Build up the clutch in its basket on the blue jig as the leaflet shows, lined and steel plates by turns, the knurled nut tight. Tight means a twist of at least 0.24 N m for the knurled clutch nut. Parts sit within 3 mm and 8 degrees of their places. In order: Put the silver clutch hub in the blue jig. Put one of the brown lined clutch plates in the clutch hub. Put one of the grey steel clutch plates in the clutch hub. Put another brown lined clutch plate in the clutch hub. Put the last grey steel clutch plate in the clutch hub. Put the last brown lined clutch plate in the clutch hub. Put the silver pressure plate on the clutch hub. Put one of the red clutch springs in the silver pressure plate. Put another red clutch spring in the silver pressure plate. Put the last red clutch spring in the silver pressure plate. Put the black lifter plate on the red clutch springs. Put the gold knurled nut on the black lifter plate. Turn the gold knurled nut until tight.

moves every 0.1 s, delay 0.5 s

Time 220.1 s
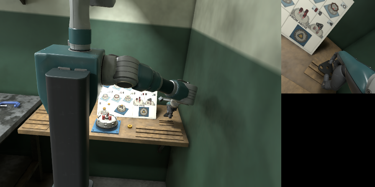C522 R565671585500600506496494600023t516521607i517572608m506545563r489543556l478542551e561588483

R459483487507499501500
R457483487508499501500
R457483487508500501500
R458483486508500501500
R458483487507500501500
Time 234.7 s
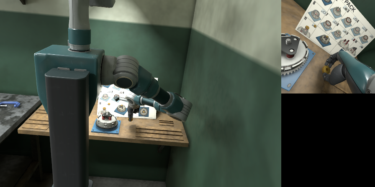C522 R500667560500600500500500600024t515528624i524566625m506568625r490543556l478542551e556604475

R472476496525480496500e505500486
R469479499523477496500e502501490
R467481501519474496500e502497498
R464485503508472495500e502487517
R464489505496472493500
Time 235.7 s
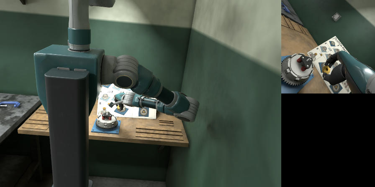C522 R478646556494589545445460573023t516528624i524566625m506567625r490543556l478542551e561596474

R484499503486489494500
R490499500491493497500
hold
hold
hold
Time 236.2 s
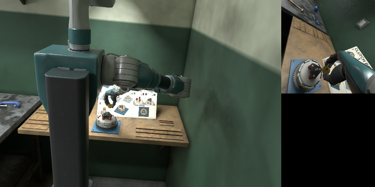C522 R463646559498600508416494554023t516528624i524566625m506567625r490543556l478542551e552580500

R499500499500499500500
R498500500500494500500
R498500499500488500500
R499501499500480500500
R500502498500473500500
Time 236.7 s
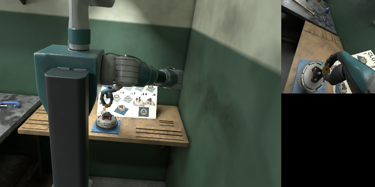C522 R461646559500600500413500549023t516528624i524566625m506567625r490543556l478542551e549579504

R500502499500468500500
R499502499500467500500
R498502499499466500500
R499502498500466500500e476504516
R499502498500466500500
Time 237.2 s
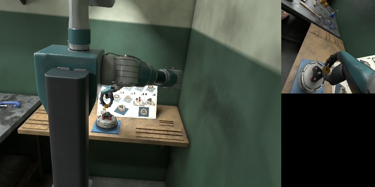C522 R461647559500600500404500529023t516528624i524566625m506567625r490543556l478542551e547579506

R500502499500466499500
R499502499500466499500
R499502499500467499500
R499502499500467500500e468497515
R500502499500466500500
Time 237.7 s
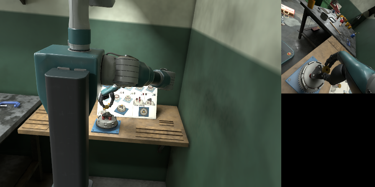C522 R461648559499600500404499470023t516528624i524566625m506567625r490543556l478542551e536582512

R500501499500466499500
R500502498500467499500i498493498m500495499
R499502499500467499500
R499502499500467499500e470494509
R499502499500466499500
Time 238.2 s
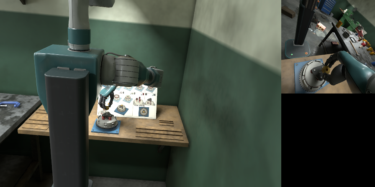C522 R462650559499600500438499421023t516528624i524566625m506567625r490543556l478542551e521582520

R500502499500467499500
R500502498500469499500
R500501498500471499500
R499501498500477500500
R499500499500485500500
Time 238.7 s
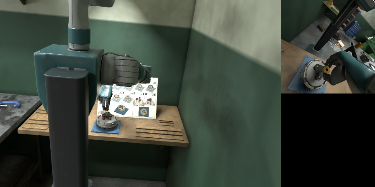C522 R462652559500600500501500400024t515528624i523566625m506568625r490543556l478542551e507580525

R500500499500492499500
hold
hold
hold
R499502497500501500500
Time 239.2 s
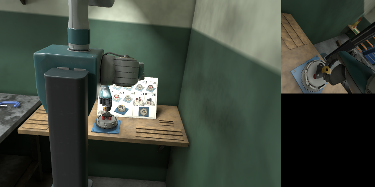C522 R462653558500600500545500410024t515528624i523566625m506568625r490543556l478542551e501579526

R499505495
R499504496
Re498498500
hold
hold
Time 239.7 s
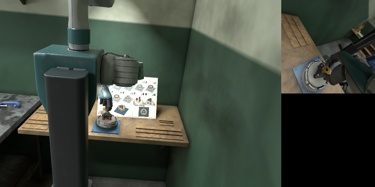C522 R462654558500600500547500411024t515528624i523566625m506568625r490543556l478542551e501579526

R499502499501500501500
R499505499
R500507498
R499507498
hold
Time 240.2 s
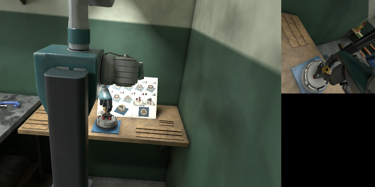C522 R462655558500600500546500411024t515528624i523566625m506568625r490543556l478542551e501579526

R498501498
hold
hold
R499501499500512500500t500514496m500494498
R499501499500526500500t500515496
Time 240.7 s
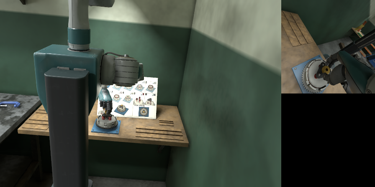C522 R462657558499600500546501411023t516528624i523566625m506567625r490543556l478542551e500581525

R499501499500539500500i499492498e512507497
R499502499500547500500t501515496
R499502499500551500500
R499502498501552501500e540508489
R499502498501553501500
R499502499501553501500
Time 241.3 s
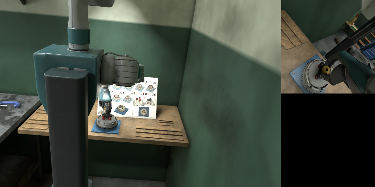C522 R462657558500600500516500401023t515528624i523566625m506567625r490543556l478542551e503582525

R499502499501553501500e547506478
R499503499501552500500
R499503499501552500500
R499503499501552501500e538497476
R500503499501547501500
